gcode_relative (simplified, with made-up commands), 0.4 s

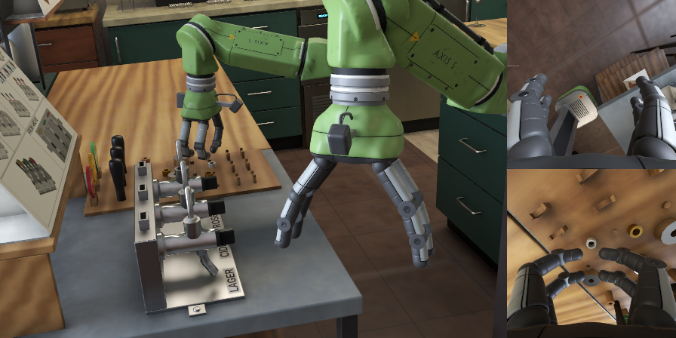R 534 -321 32, 9 -4 -100, 48 88 0, 20, tips 19 -18 130, 18 18 130, -18 18 130, -18 -18 130. L 422 359 169, 11 16 -98, 84 -54 0, 126, tips 18 74 147, 18 -74 147, -18 -74 147, -18 74 147. Base. Camera 607 924 501, -13 -92 -38, -98 17 -7

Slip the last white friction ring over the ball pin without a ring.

T1 G91 G1 X-0.4 Y1.2 Z-3.6
